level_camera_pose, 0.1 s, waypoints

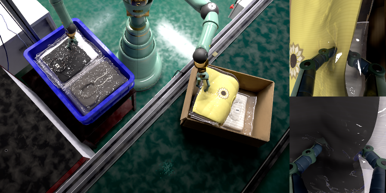R -434 1278 787, -15 98 -15, 70 21 68, 33, tips 0 -24 96, 0 20 96. L 322 968 370, 24 67 -71, -81 54 23, 1, tips 0 9 95, 0 -3 96. Camera 1486, 3 94 33, 100 -4 0
R392820447485598485570521568033t500500500i500500500 L581742343524567429419554523001t500500500i500500500

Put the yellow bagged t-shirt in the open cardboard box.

R391820446485598485570521568000t500516496i500478493 L586750341520570432415548524000t500489495i500519487
